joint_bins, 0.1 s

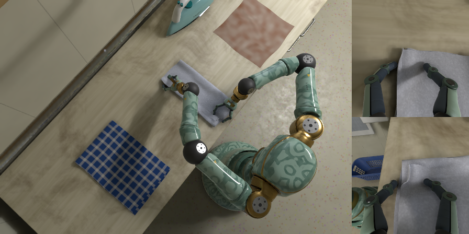R joints 90 63 -88 129 112 -37 56, 338 -35 9, 5 83 -55, 100 -6 0, 38, tips 0 -25 97, 0 24 97. L joints 112 5 -117 66 67 -53 167, 611 -16 10, 72 0 -69, -1 -100 0, 38, tips 0 24 96, 0 -24 97. Torso joints 271. Camera 324 270 1110, 14 -17 -98, -77 -63 0

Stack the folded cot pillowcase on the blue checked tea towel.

128 128 128 128 128 128 127 119 128 128 128 128 128 128 128 128 128 128 128 128 128 118 128 128 128 128 128 128 128
